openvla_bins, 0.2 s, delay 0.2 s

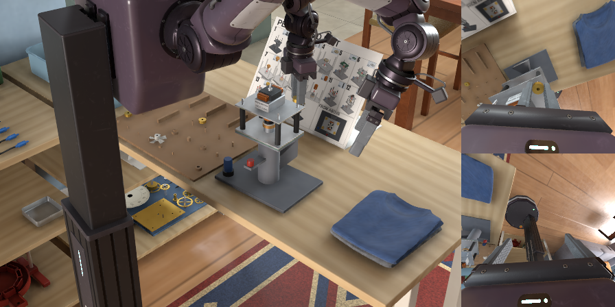R 244 -32 1324, -39 80 46, -25 39 -89, 110. L 175 -148 1809, 1 84 55, 31 52 -80, 23. Base. Camera 1914, -1 -83 -55

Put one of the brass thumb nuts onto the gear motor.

128 128 128 128 128 128 255 128 131 130 128 128 128 23 128 128 128
